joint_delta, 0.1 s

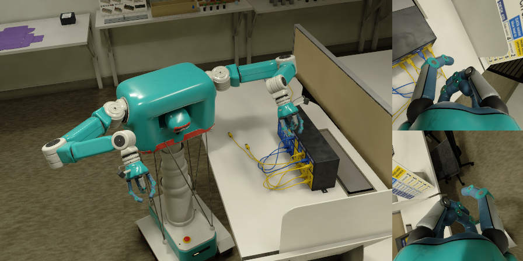R joints 65 78 -38 117 -112 82 53, 532 -336 1024, 64 0 -77, -77 0 -64, 0, tips 0 18 96, 19 0 123, 0 -16 68, -18 0 123. L joints 71 83 -48 118 -109 76 55, 528 339 1023, 64 0 -77, 77 0 64, 0, tips 0 -18 96, 19 0 123, 0 16 67, -18 0 123. Torso joints 358. Base. Camera 1530 -618 2014, -73 36 -58, 49 87 -7

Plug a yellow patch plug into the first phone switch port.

R499500500500500498500500t500506490i500500500m500500507r500500500 L501500500502499502502500t500495490i500500500m500500508r499500500 B498494578
